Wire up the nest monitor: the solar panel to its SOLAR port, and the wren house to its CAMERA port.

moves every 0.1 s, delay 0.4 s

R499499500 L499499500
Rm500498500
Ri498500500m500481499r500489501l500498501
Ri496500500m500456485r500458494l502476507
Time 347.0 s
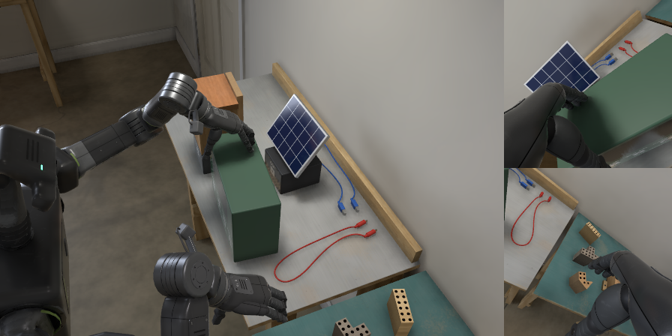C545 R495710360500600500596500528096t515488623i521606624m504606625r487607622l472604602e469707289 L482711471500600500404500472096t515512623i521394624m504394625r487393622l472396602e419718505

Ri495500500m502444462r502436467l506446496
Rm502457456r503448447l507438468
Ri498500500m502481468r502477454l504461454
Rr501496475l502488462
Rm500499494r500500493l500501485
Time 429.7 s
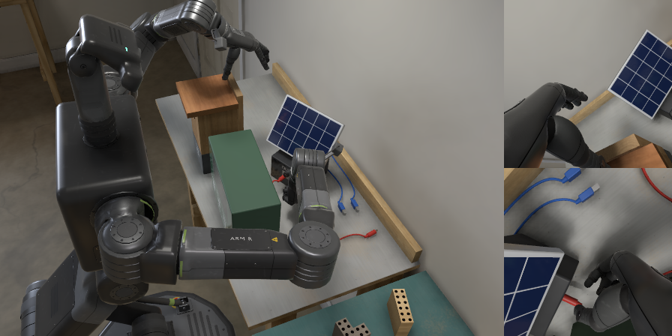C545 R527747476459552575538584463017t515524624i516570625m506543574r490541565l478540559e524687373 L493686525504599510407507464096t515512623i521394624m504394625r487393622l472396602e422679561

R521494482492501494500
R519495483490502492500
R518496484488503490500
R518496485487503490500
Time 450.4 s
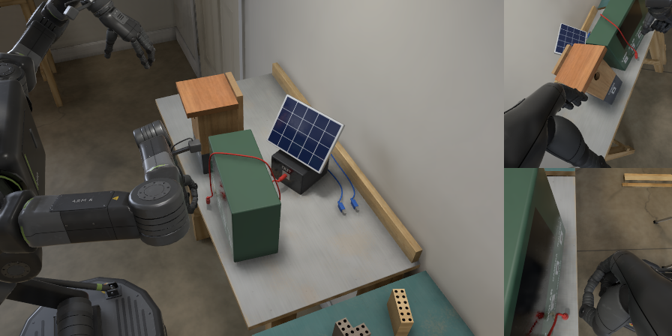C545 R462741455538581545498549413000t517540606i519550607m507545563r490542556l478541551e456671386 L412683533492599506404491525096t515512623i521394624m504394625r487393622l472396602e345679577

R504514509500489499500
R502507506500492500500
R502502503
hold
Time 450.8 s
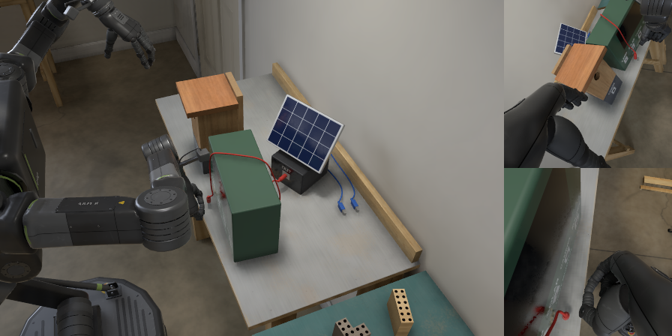C545 R464753461530581551513550414000t517540606i519550607m507545563r490543556l478542551e456677388 L412683533492599506404490525096t515512623i521394624m504394625r487393622l472396602e345679577

hold
hold
hold
R496498498t501505498i501496498m500500501r500500501l500500501
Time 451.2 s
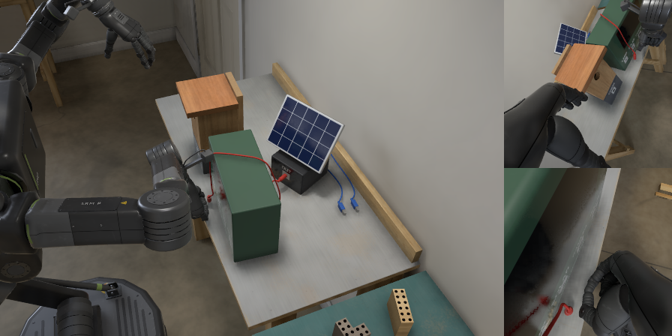C545 R465756463525581554521549416000t517540606i519550607m507545563r490543556l478542551e456678389 L412683533492599506404490525096t515512623i521394624m504394625r487393622l472396602e345679577

R492497497t500502499i500500499m500498503r500500503
R488495497499501499500t500494500i499509500m499499507r500498509l501498505e499494506
R486494499497503498500t500498501i499505501r500499506l501497508
R486494504495505497500t500493501i499508501m500500505
R488496508494507496500t500497501i499504501m500500502r500500502
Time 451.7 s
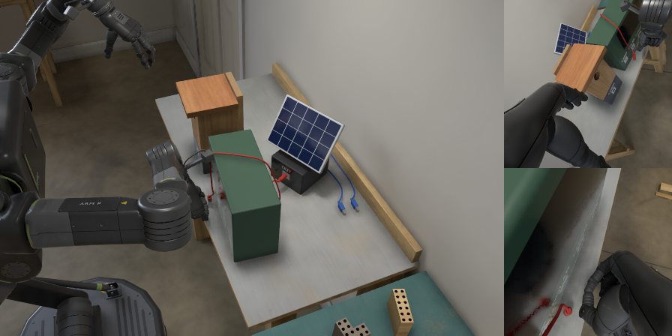C545 R464756463525581554521549416000t517540606i519551607m507545563r490543556l478542551e456678389 L412683533492599506404490525096t515512623i521394624m504394625r487393622l472396602e345679577

R491494513493508495500t500492500i499508500m500500502
R492495514492509496500t500498500i500502500m500500502
R494495511494507497500t500493501i499506500m500500502r500500502
R495497507496505497500t499490500i499510499m500500502r500499501
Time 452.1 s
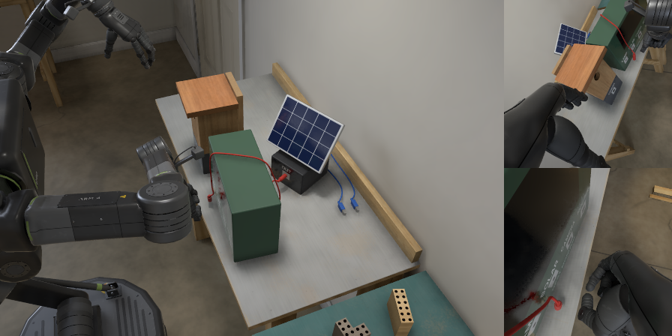C545 R459754464530582548518544412000t517536607i518558608m506543570r490541563l479539559e456676397 L412683533492599506404491525096t515512623i521394624m504394625r487393622l472396602e344678577

R498497502t498487500i498514499m500500502r500499501
hold
Rt499494500
hold
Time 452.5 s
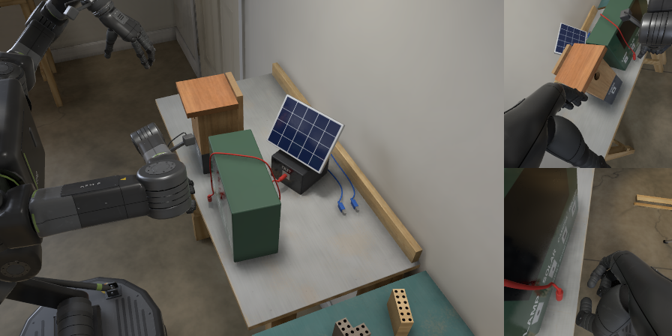C545 R457752468539584536511535407010t517529607i518564608m506543573r490541565l479539559e453676409 L412683534492599506404490525096t515512623i521394624m504394625r487393622l472396602e345678577

hold
Rt501499501i500501502m500500501
Rt502495508i500507511m499501512
Rt502486515i501518517m498510532
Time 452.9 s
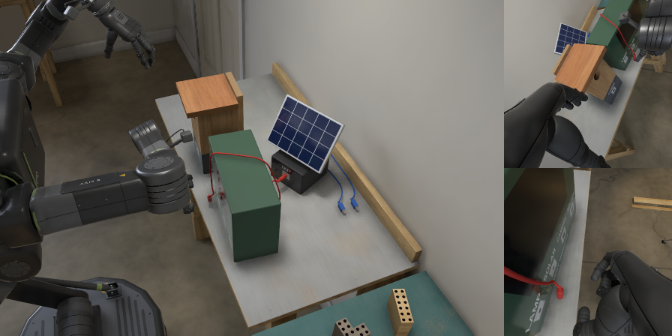C545 R457752469541584535510534406028t516517607i516577607m506543574r490540566l479539559e453676409 L412683533492599506404490525096t515512623i521394624m504394625r487393622l472396602e345678577

Rt499477515i505525513m499539546
Rt497478509i507519506m501560538
Rt499485502m502545520
Rt499494500i504503500m502527503
Rt500497499m500511499
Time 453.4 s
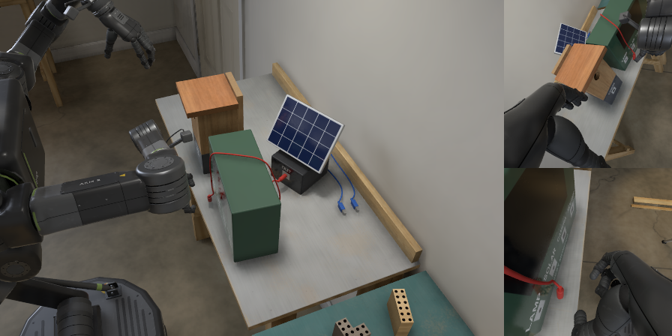C545 R456752469541584535510534406046t518508618i516591622m505546596r490540566l479539559e453676409 L412683533492599506404490525096t515512623i521394624m504394625r487393622l472396602e345678577

Rm500508499
hold
hold
hold
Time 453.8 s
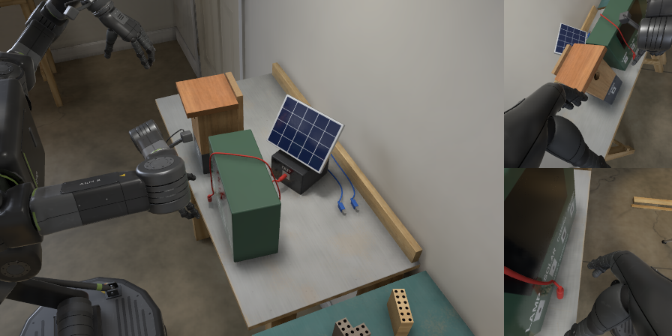C545 R456752469541584535510534406096t516489624i523606624m506600626r490540566l479539559e453676409 L412683533492599506404490525096t515512623i521394624m504394625r487393622l472396602e345678577

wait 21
Re498491505
Re496479510
Re493472514
R499500499e492471514
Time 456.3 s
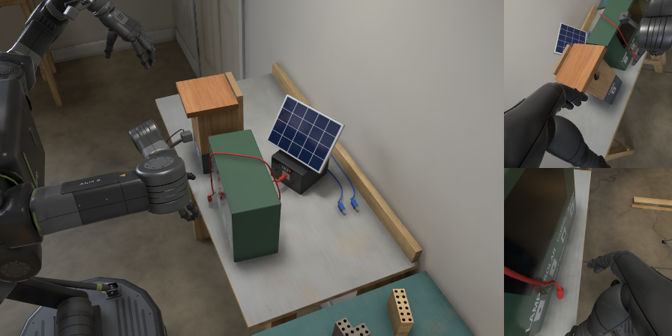C545 R456752469541584535510534406096t515488623i524606624m506606625r490540566l479539559e453676409 L412683533492599506404490525096t515512623i521394624m504394625r487393622l472396602e345678577

Re492476512 Le499500500
hold
hold
hold
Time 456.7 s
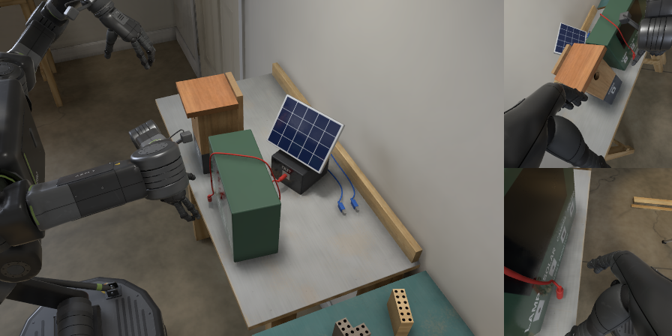C545 R457752469541584535510534407096t515488623i524606624m506606625r490540566l479539559e451665414 L412683533492599506404491525096t515512623i521394624m504394625r487393622l472396602e345678577

hold
hold
hold
hold
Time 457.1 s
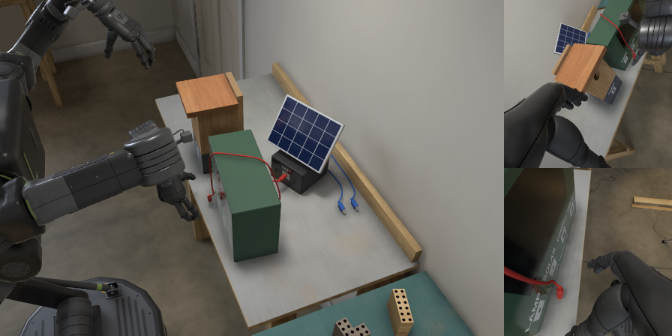C545 R456752469541584535510534406096t515488623i524606624m506606625r490540566l479539559e450663415 L412683533492599506404490525096t515512623i521394624m504394625r487393622l472396602e345679577

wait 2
R500499499t500502501i500499500m500499500
Rt500509501i500495501m500495500
R501500500t500511501i500493501m500492500e502507498
R503502501t500514501i500489501m500488500e503511497
R504503500t500512500i500487500m500488500e503512497
R504502501t500513500i500489500m500488500
R504502501t500512500i500489500m500488500
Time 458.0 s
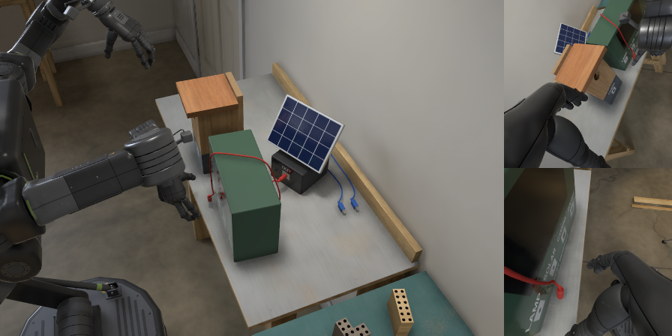C545 R457752469541584535510534406095t515493624i524603625m506604625r490540566l479539559e450664415 L412683533492599506404490525096t515512623i521394624m504394625r487393622l472396602e345678577

R504502501t500514500i500488500m500488500e501507500
R503502500t500512500i500488500m500488500
R504502500t500510500i500488500m500488500
R504502501t500508500i500489500m500488500
